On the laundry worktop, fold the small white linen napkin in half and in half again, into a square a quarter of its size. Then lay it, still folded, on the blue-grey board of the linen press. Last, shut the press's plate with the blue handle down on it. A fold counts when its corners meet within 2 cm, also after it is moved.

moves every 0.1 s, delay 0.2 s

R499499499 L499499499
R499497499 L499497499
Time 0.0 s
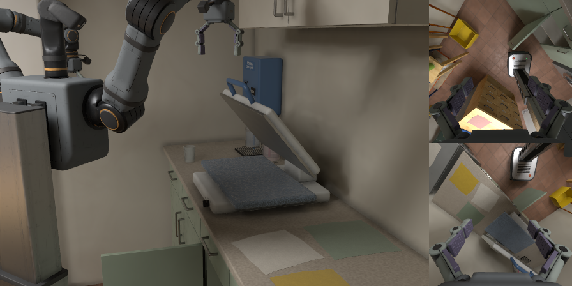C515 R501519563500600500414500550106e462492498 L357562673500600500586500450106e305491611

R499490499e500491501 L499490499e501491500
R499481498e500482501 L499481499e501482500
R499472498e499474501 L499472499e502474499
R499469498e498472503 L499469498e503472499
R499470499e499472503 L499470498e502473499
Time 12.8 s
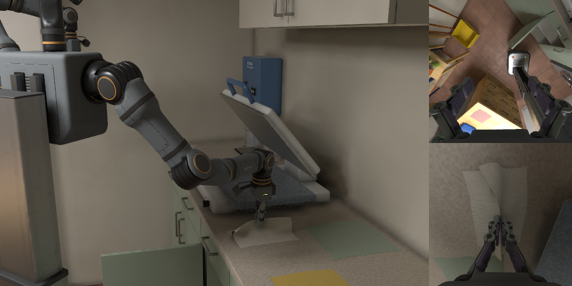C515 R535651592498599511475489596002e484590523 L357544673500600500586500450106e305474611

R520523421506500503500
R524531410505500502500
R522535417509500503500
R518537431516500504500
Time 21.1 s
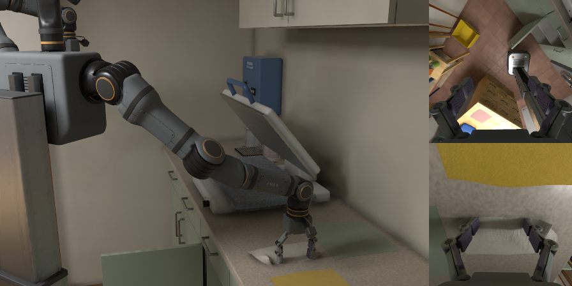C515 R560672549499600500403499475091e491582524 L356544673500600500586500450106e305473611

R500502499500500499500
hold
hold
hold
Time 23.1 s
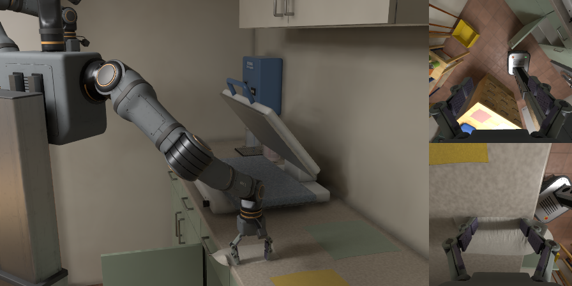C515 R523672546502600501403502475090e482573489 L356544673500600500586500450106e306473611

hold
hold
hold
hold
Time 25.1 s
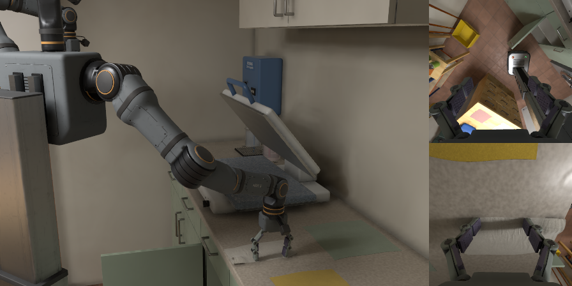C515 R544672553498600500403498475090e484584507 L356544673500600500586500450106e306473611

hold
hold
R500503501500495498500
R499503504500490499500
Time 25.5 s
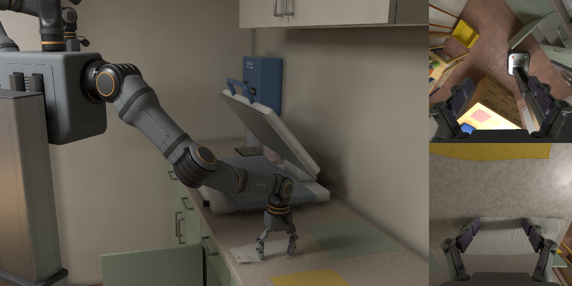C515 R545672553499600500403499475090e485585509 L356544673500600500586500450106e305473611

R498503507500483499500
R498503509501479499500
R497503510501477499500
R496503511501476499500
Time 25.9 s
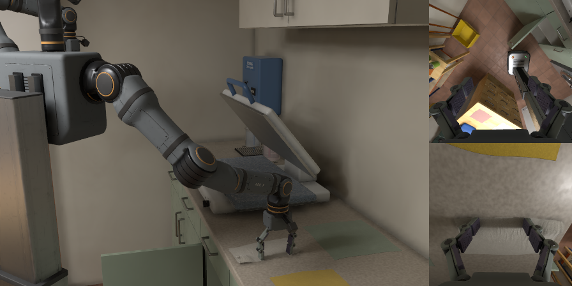C515 R544672555499600499409499459091e484586510 L356544673500600500586500450106e306473611

R495503510501476499500
R495503510501476499500
R495503509501476499500
R494503508500476500500
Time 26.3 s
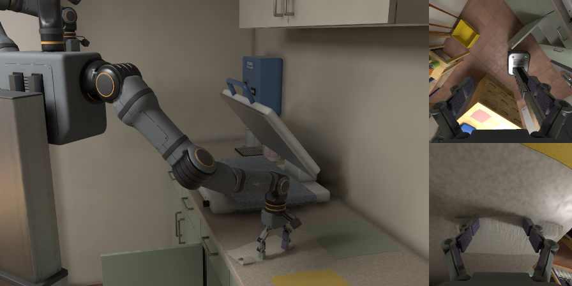C515 R543672559499600500424499435091e484587512 L356544673500600500586500450106e306473611

R493503507500476500500
R492503506501476500500
R491503505501475500500
R490503504501475500500
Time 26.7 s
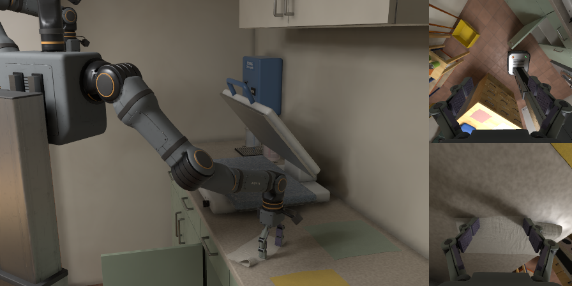C515 R541672562500600499448499414091e483588513 L356544673500600500586500450106e305473611

R489503503501475500500
R488503502501476500500
R486503501501476500500
R485503500501476500500
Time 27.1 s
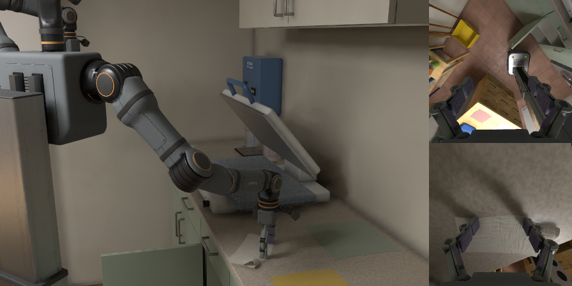C515 R538672563500600499472499404091e482589512 L356544673500600500586500450106e305473611

R483503499501476500500
R482503498500476500500
R481503497500477501500
R482503496500478501500
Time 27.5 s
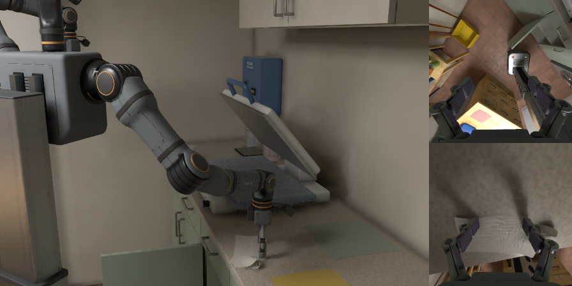C515 R532672564501600499504499400090e480589508 L357544673500600500586500450106e305473611

R481503495500484501500
R479503494500490501500
R475502493500495501500
R475502492
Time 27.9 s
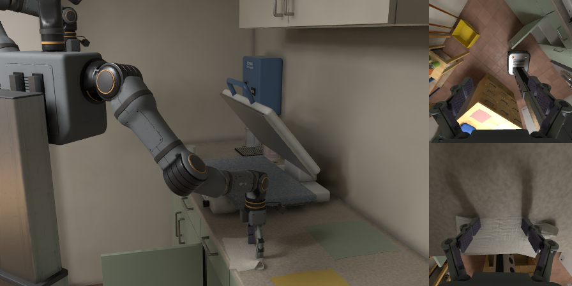C515 R526672563501600499522499402090e478588504 L356544673500600500586500450106e305473611

R481502493
hold
hold
hold
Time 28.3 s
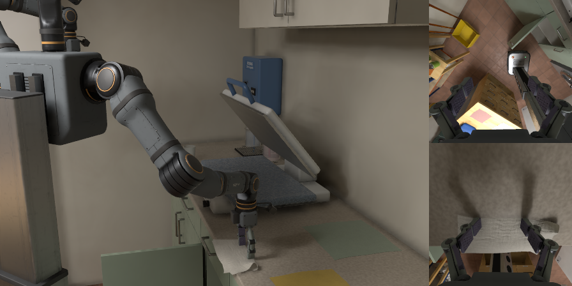C515 R521672561501600500524499403089e477587499 L356544673500600500586500450106e305473611

hold
hold
R498491498
R499480496
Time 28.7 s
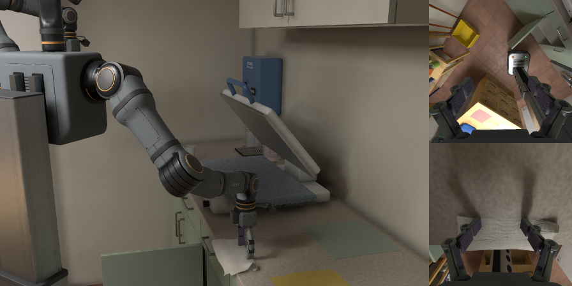C515 R521672561500600499523499403089e477587499 L356544673500600500586500450106e305473611

R503473489
R507474480
R509481473
R507489479
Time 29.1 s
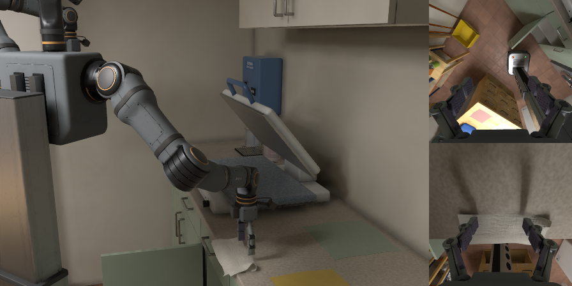C515 R522664557500600499523499403090e482578494 L357544673500600500586500450106e305473611

hold
R500498497
hold
hold
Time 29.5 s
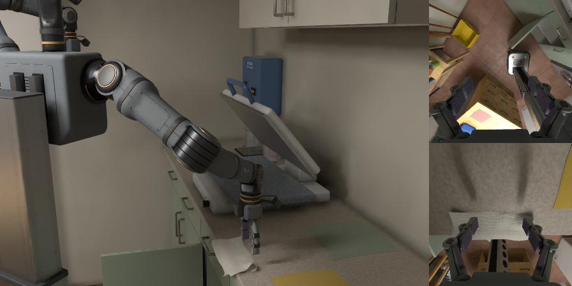C515 R524663553500600500523500403090e487569491 L357544673500600500586500450106e305473611

hold
hold
R499501490
R498504483
R497507481501500500500
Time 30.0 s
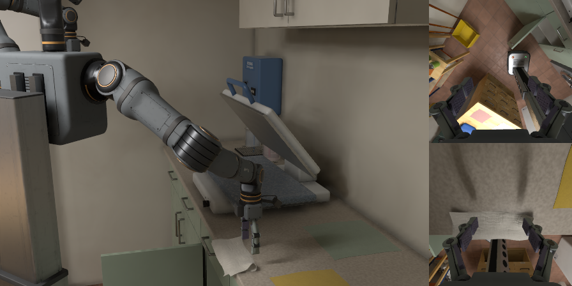C515 R524662553500600499523499403090e487568491 L357544673500600500586500450106e305473611

R495509486
R494510492
R493511496
R493511498
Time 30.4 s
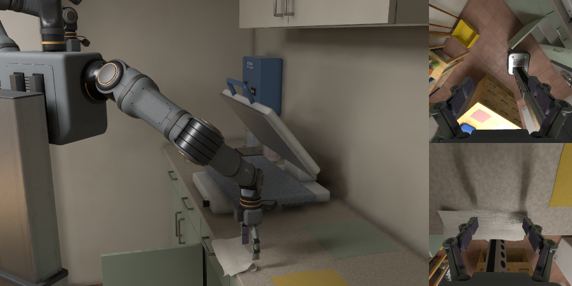C515 R523665548500600500523500403090e488564489 L357544673500600500586500450106e305473611

R492511498
R492511498
R493511498
R495507498
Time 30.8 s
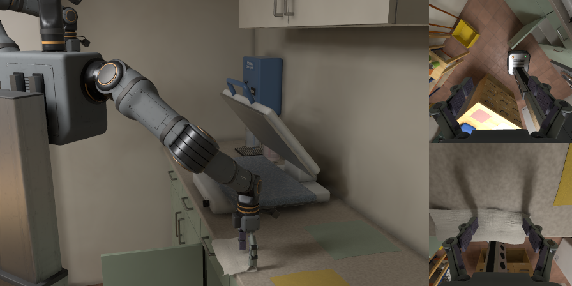C515 R520670547500600500523500403090e484570488 L357544673500600500586500450106e305473611

hold
R498501499
hold
hold
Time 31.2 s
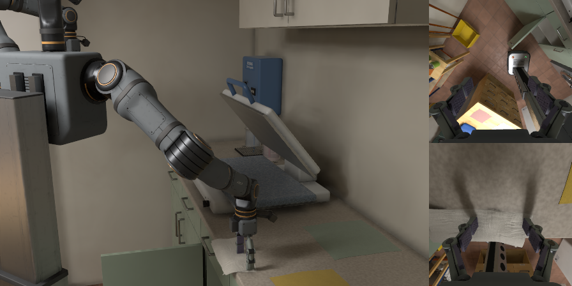C515 R519672547500600500524500403090e482572488 L357544673500600500586500450106e305473611

R499492499
R499483501
R497475507
R495472515
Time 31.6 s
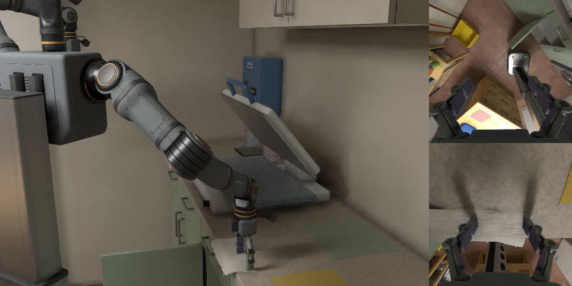C515 R519671547500600500523500403090e484569488 L357544673500600500586500450106e305473611

R493475518
R494479517
R495487511
R497493505
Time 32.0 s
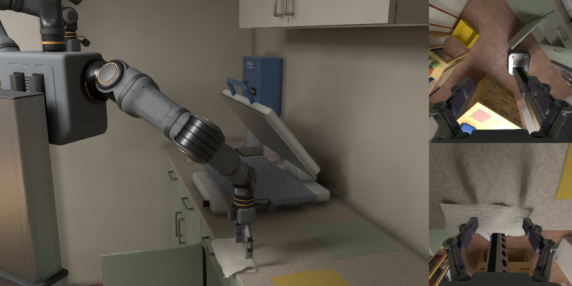C515 R518661552500600500523500403090e490561489 L357544673500600500586500450106e306473611

hold
hold
hold
hold
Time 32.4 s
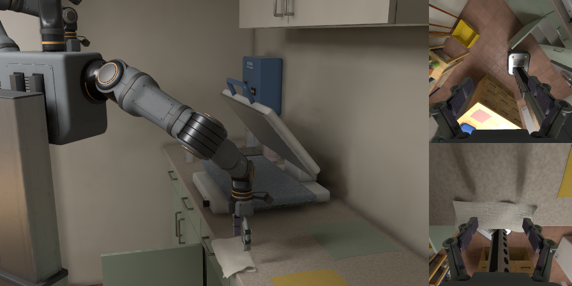C515 R517660554500600500523500403090e490561489 L357544673500600500586500450106e305473611

hold
R506505495500502500500
R512512490500505500500
R516518486500507500500
R515520486500506499500
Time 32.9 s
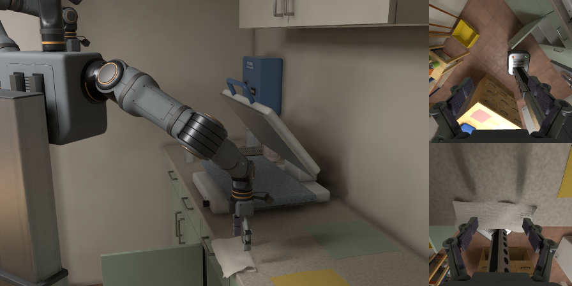C515 R519661553500600500522500403090e489563489 L357544673500600500586500450106e305473611

R511519489500504499500
R506518494
R502516498
R499515499
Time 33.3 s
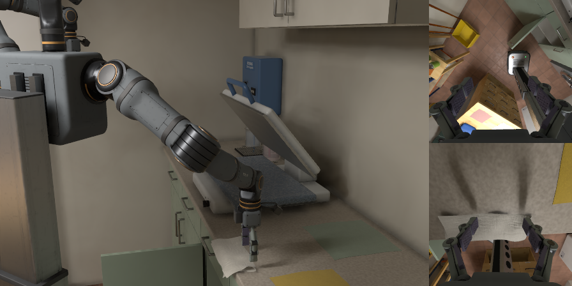C515 R524668549500600500516500401090e484571490 L357544673500600500586500450106e305473611

R498510500
R499504499
R502503495501497500500
R506503490501493500500
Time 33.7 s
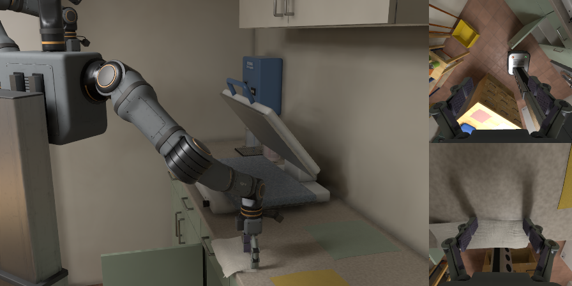C515 R524672549500600500516500401091e482576491 L356544673500600500586500450106e305473611

R508503486500491500500
R509503485500491500500
R506503488499493500500
hold
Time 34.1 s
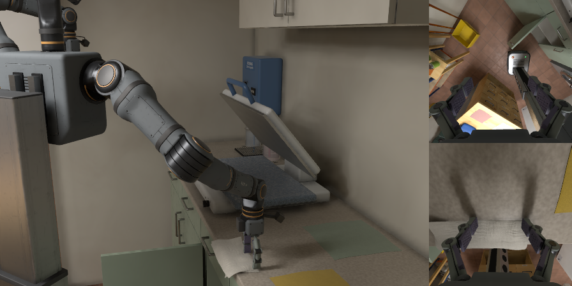C515 R526672546500600501523501403091e483573491 L356544673500600499586500450106e306473611

R501503495
R501503496499500499500
hold
hold
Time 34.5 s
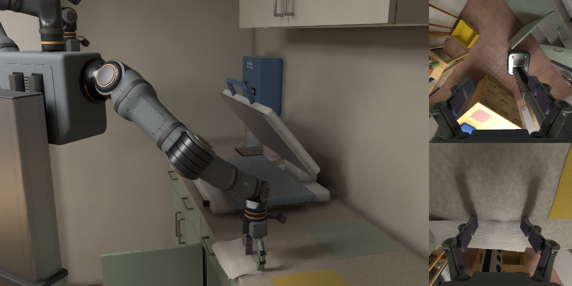C515 R527672545499600501527501404091e484573490 L356544673500600500586500450106e306473611

R500492497499500499503
R497483499
R485480507499500500500
R472485515
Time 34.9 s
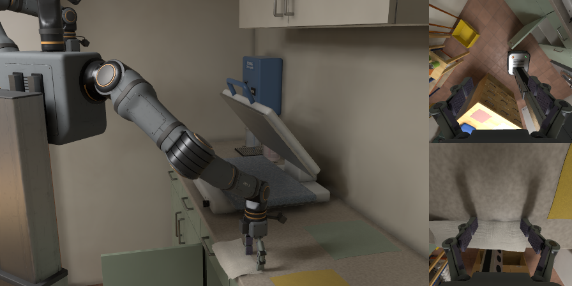C515 R527671544500600501527501404094e485569489 L356544673500600500586500450106e306473611

R462492520
R462497521500501500500
R470504517
R481510511
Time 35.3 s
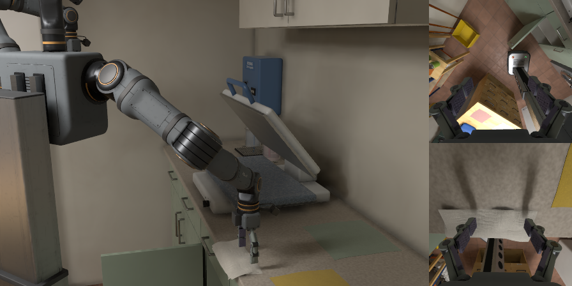C515 R518667549500600500527500404095e485568488 L357544673500600500586500450106e305473611

R491516504
R497517501
R499512499
R499505500
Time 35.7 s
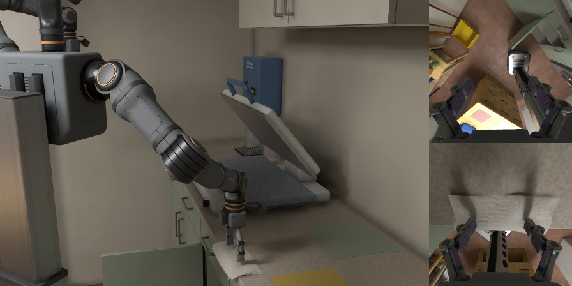C515 R512670553500600500526500403095e478578489 L356544673500600500586500450106e305473611

R498501502500502500497
R497501505500505500500
R496501507500507500500
R496501507501507500500
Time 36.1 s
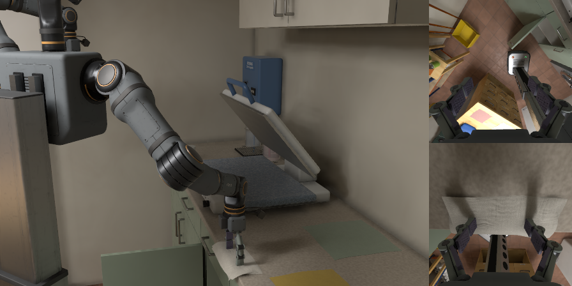C515 R511672554500600500525500403096e477580490 L356544673500600500586500450106e305473611

hold
hold
hold
hold
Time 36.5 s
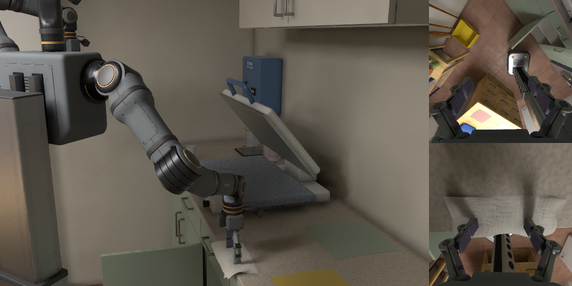C515 R511672556500600500519499402094e475582491 L356544673500600500586500450106e306473611

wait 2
R501502496501498500500
R503502491501495500500
R504502486501492500500
R505501484500492501500
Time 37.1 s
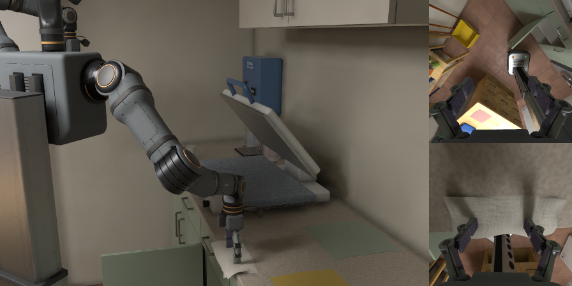C515 R511672555501600500522500402094e476581490 L356544673500600500586500450106e306473611

R503499487500494501500
R502498492
hold
R500498499
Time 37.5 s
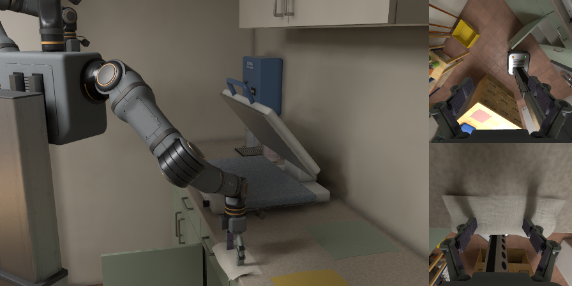C515 R512672552500600501528501404093e479576488 L357544673500600500586500450106e305473611

R498498502499502499500
R497498505500504499500
R495499507500506500500
R496499507500506500500
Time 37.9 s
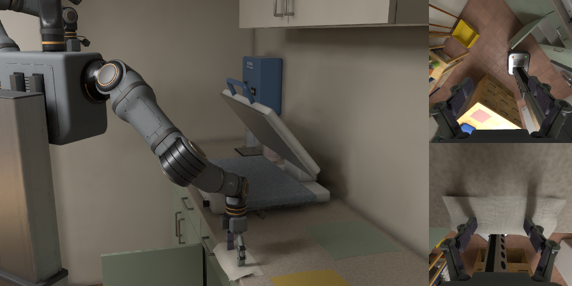C515 R512672552500600500526500404093e478577488 L357544673500600500586500450106e306473611

R497499504500504500500
hold
hold
hold
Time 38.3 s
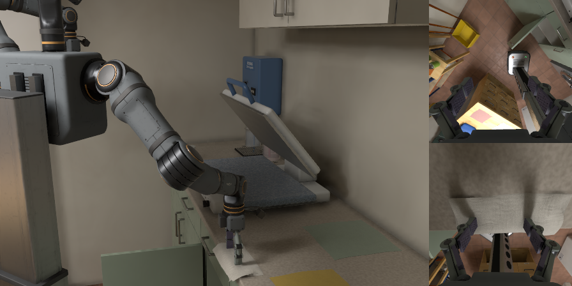C515 R511672554500600500521500402093e477579489 L357544673500600500586500450106e305473611

hold
hold
R500500499
hold
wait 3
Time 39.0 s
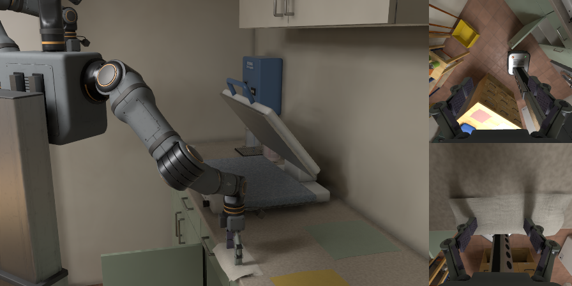C515 R511672554500600500521500402093e477579489 L357544673500600500586500450106e305473611

hold
hold
hold
hold
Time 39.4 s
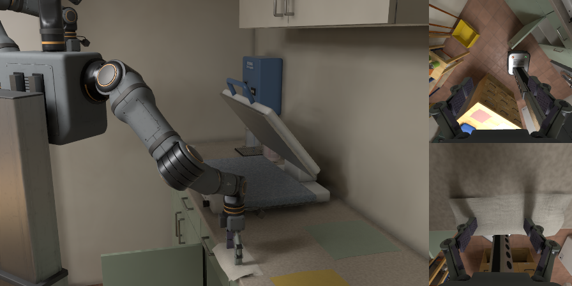C515 R511672554500600500521500402093e477579489 L357544673500600500586500450106e305473611

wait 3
R499500500500501500500
R499500502500502500500
R498499505500504500500
R497499506500505500500
R497499507500505500500
hold
